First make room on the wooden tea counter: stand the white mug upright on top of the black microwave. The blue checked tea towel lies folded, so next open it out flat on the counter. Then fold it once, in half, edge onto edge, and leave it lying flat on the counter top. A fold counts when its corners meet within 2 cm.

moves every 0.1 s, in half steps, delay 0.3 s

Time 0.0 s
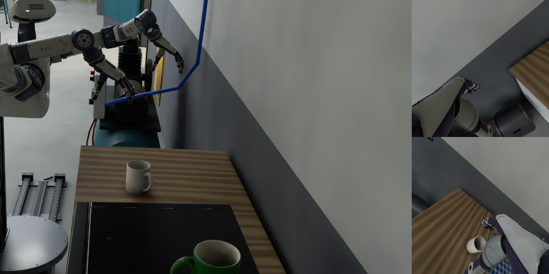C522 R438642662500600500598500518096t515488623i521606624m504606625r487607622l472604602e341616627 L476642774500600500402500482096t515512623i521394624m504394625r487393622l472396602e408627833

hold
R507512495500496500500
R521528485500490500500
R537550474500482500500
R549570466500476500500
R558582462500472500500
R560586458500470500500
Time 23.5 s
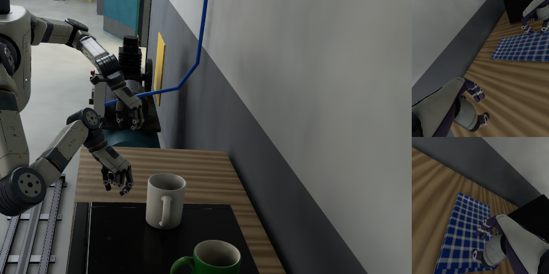C522 R455689587500600500597500478030t515524624i523569626m506569625r490540566l478539559e410657513 L450672673500600500409500542032t515477624i524430625m506430625r490460566l478461559e381611751

R495512507 L495506503
L498502500
R500500500
hold
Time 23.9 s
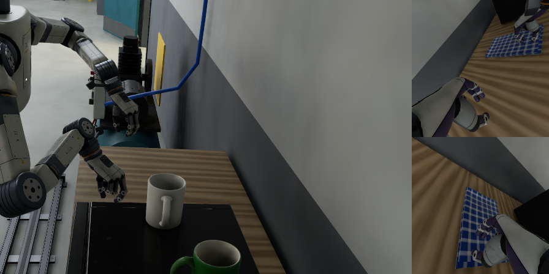C522 R451699594500600500597500475030t515524624i523569626m506569625r490540566l478539559e407662520 L447677676500600500413500549032t515477624i524430625m506430625r490460566l478461559e377611752

R500502500 L500500500500502500500
R501516496
R501532492
R500538490
R499534492
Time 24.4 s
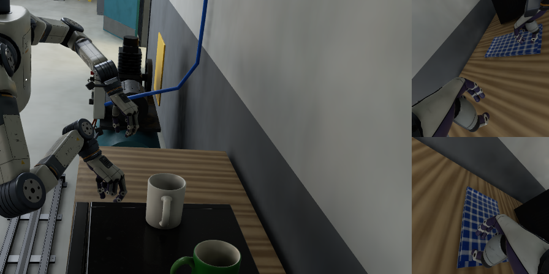C522 R451699595500600500597500475030t515524624i523569626m506569625r490540566l478539559e407663520 L447677676500600500413500549032t515477624i524430625m506430625r490460566l478461559e377611753

R501528496
R500524500
R500514500
hold
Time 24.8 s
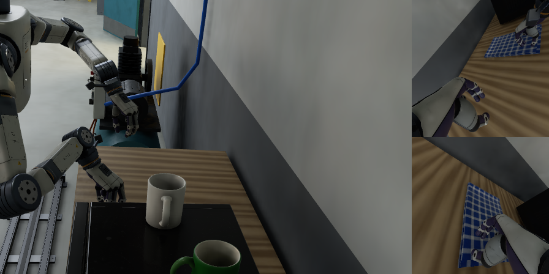C522 R451706593500600500597500475030t515524624i523569626m506569625r490540566l478539559e405663519 L447677676500600500413500550032t515477624i524430625m506430625r490460566l478461559e377611753

hold
hold
R500502500
R500504500
R500506500
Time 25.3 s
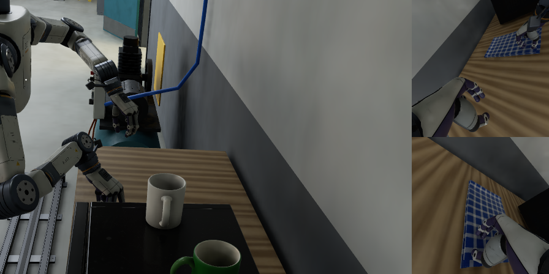C522 R451709593500600500597500475030t515524624i523569626m506569625r490540566l478539559e404663519 L447677676500600500413500550032t515477624i524430625m506430625r490460566l478461559e377611753

R500506500
R500508500
R500506500
R500504500
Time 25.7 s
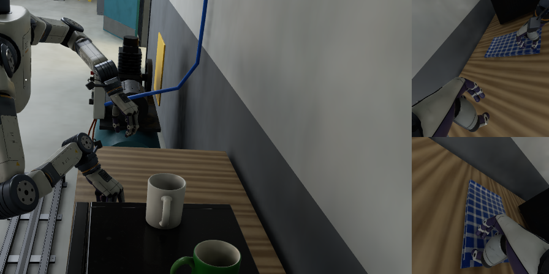C522 R451710593500600500597500475030t515524624i523569626m506569625r490540566l478539559e403663519 L447677676500600500413500550032t515477624i524430625m506430625r490460566l478461559e377611753

hold
hold
hold
R500502500
hold
